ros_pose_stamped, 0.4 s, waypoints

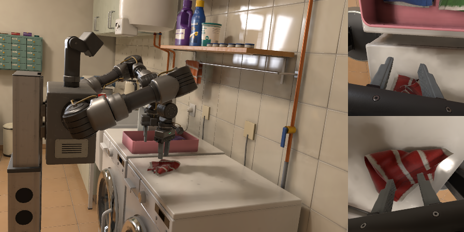R 455 -33 919, 0 0 -100, -74 -67 0, 41. L 446 141 946, 0 0 -100, 99 -13 0, 47. Base. Camera -46 -1429 1375, 35 92 -18, 94 -34 8
right_pose: {position: {x: 0.4547, y: -0.0334, z: 0.9193}, orientation: {x: -0.914, y: 0.406, z: 0.001, w: 0.001}}
right_gripper: {position: 0.0415}
left_pose: {position: {x: 0.4462, y: 0.1407, z: 0.9456}, orientation: {x: 0.753, y: 0.658, z: -0.001, w: 0.002}}
left_gripper: {position: 0.0468}
base: {forward: 0.0000, left: 0.0000, turn_left: 0.000}

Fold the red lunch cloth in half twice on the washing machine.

right_pose: {position: {x: 0.4633, y: 0.0040, z: 0.9052}, orientation: {x: -0.947, y: 0.320, z: -0.002, w: 0.001}}
right_gripper: {position: 0.0375}
left_pose: {position: {x: 0.4471, y: 0.1469, z: 0.9477}, orientation: {x: 0.753, y: 0.658, z: 0.000, w: 0.001}}
